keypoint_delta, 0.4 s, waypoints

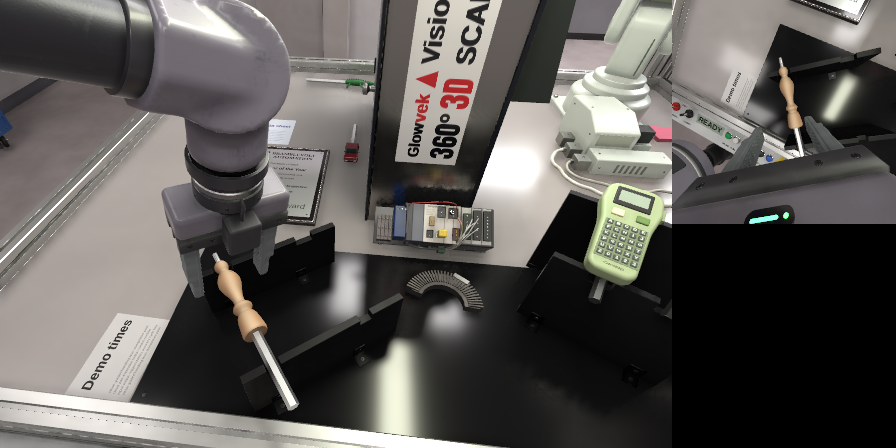R -130 357 275, -20 98 7, 84 14 53, 70. Camera 593, 0 70 71, 100 -1 0

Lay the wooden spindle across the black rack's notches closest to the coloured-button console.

done
